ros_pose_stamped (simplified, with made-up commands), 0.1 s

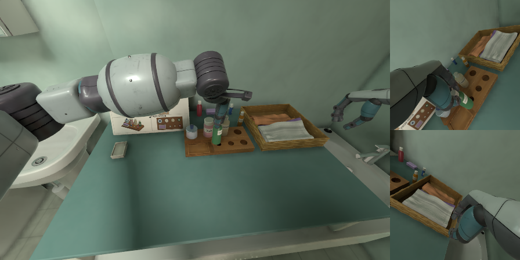R 617 -638 188, 5 0 -100, 100 0 5, 26, tips 22 35 153, 30 81 154, 6 82 155. L 676 -149 179, 0 0 -100, -90 44 0, 12, tips 21 -40 153, 30 -73 155, 6 -71 154. Base. Head -6 41. Camera 239 -8 529, 75 -7 -66, -10 -100 0
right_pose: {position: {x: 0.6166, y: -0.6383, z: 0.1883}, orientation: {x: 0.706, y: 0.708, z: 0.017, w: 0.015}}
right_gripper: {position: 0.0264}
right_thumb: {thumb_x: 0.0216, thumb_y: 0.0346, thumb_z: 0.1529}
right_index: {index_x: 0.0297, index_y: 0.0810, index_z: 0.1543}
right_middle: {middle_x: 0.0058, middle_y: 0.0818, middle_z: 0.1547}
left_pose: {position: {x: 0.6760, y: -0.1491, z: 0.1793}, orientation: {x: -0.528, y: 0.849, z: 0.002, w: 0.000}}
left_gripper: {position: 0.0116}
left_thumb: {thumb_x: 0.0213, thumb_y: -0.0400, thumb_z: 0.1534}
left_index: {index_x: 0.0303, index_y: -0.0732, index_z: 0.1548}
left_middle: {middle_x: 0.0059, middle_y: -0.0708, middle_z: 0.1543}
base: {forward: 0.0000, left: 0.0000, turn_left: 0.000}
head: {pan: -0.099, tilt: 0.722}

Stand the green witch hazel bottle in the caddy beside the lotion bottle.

right_pose: {position: {x: 0.6163, y: -0.6384, z: 0.1881}, orientation: {x: 0.706, y: 0.708, z: 0.017, w: 0.015}}
right_gripper: {position: 0.0268}
right_thumb: {thumb_x: 0.0213, thumb_y: 0.0339, thumb_z: 0.1533}
left_pose: {position: {x: 0.6775, y: -0.1876, z: 0.1776}, orientation: {x: -0.498, y: 0.867, z: -0.001, w: -0.003}}
left_gripper: {position: 0.0005}
left_thumb: {thumb_x: 0.0239, thumb_y: -0.0576, thumb_z: 0.1484}
left_index: {index_x: 0.0290, index_y: -0.0611, index_z: 0.1509}
left_middle: {middle_x: 0.0063, middle_y: -0.0658, middle_z: 0.1522}
base: {forward: 0.0001, left: 0.0000, turn_left: 0.000}
